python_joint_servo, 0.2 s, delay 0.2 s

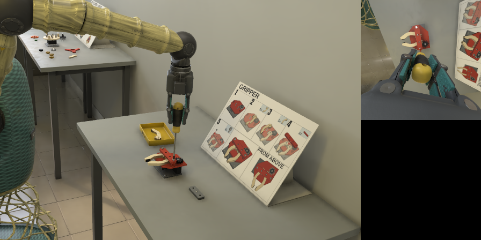R joints 156 24 25 96 -32 -72 119, 726 -225 233, 0 1 -100, 100 -4 0, 31. Torso joints 405. Base. Camera 626 -1440 769, 8 91 -41, 100 -6 7
arm.servo_j([2.715, 0.421, 0.443, 1.670, -0.561, -1.264, 2.079])
arm.gripper.move(0.031)
torso.move(0.405)
base.move(0.000, 0.000, 0.000)

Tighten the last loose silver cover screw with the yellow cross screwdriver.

arm.servo_j([2.723, 0.402, 0.423, 1.669, -0.545, -1.257, 2.135])
arm.gripper.move(0.000)
